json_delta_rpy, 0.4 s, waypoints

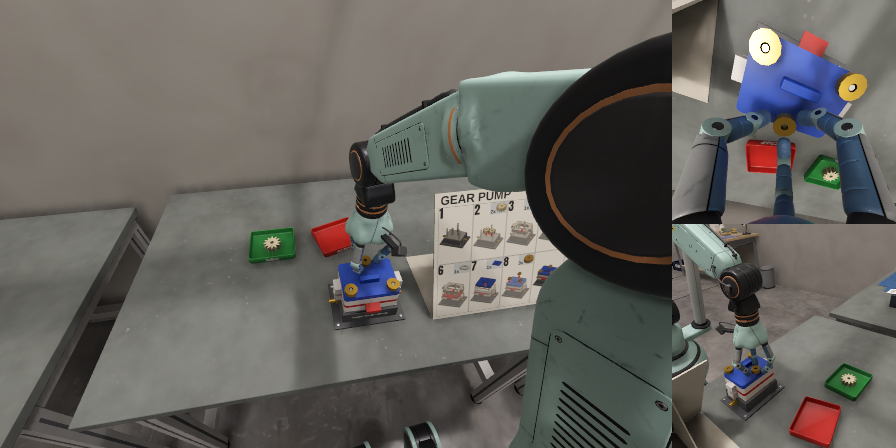R 410 21 129, -1 0 -100, 25 97 0, 35, tips 0 -26 146, 22 13 147, -22 13 146. Base. Camera 56 188 619, 69 -19 -70, -27 -96 0

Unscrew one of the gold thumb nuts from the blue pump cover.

{"arm": {"position": {"x": -0.2, "y": -0.1, "z": 0.7}, "rotation": {"roll": -0.6, "pitch": -0.2, "yaw": -50.9}, "thumb": {"thumb_x": 0.0, "thumb_y": -0.1, "thumb_z": 0.0}, "index": {"index_x": 0.5, "index_y": -0.2, "index_z": -0.2}, "middle": {"middle_x": 0.1, "middle_y": -0.1, "middle_z": -0.5}}, "base": {"forward": 0.1, "left": 0.0, "turn_left": 0.0}}
